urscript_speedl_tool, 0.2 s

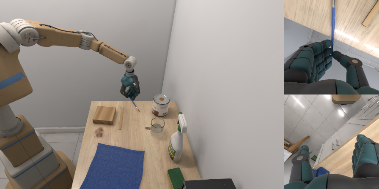R -386 649 44, 0 100 0, 65 0 76, 156, tips 0 -96 181, 43 93 184, 14 93 184, -14 93 184, -43 93 184. L -52 832 1012, -2 100 -3, -88 -4 -48, 0, tips 0 15 179, 43 -10 183, 14 -10 183, -14 -10 183, -43 -10 183. Camera 1757, 4 63 77, 100 -6 0

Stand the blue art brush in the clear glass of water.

speedl(in_tool([0.000, 0.000, 0.000, 0.00, 0.00, 0.00]), a=5) # right
rq_move(0) # right
set_thumb([0.000, 0.000, 0.000]) # right
set_index([0.000, 0.000, 0.000]) # right
set_middle([0.000, 0.000, 0.000]) # right
set_ring([0.000, 0.000, 0.000]) # right
set_little([0.000, 0.000, 0.000]) # right
speedl(in_tool([0.001, -0.001, -0.006, 0.00, 0.00, 0.00]), a=5) # left
rq_move(255) # left
set_thumb([0.000, 0.000, 0.000]) # left
set_index([0.000, 0.007, -0.001]) # left
set_middle([0.000, 0.007, -0.001]) # left
set_ring([0.000, 0.005, -0.001]) # left
set_little([0.000, 0.007, -0.001]) # left
